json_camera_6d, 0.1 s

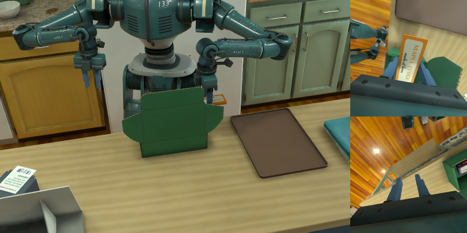R -315 -124 1713, 2 86 51, 99 7 -16, 35. L 117 -59 1623, 5 81 59, 19 57 -80, 51. Base. Camera 1938, -4 -81 -59
{"right": {"position": [-0.315, -0.124, 1.713], "rotation": [0.171, -0.505, 0.846, 0.985, 0.069, -0.158], "gripper": 0.035}, "left": {"position": [0.117, -0.059, 1.623], "rotation": [0.982, -0.147, 0.122, 0.185, 0.574, -0.798], "gripper": 0.051}, "base": [0.000, 0.000, 0.000]}

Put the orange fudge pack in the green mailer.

{"right": {"position": [-0.315, -0.124, 1.713], "rotation": [0.171, -0.505, 0.846, 0.985, 0.067, -0.159], "gripper": 0.035}, "left": {"position": [0.049, -0.040, 1.628], "rotation": [0.984, -0.137, 0.118, 0.176, 0.575, -0.799], "gripper": 0.045}, "base": [0.000, 0.000, 0.000]}
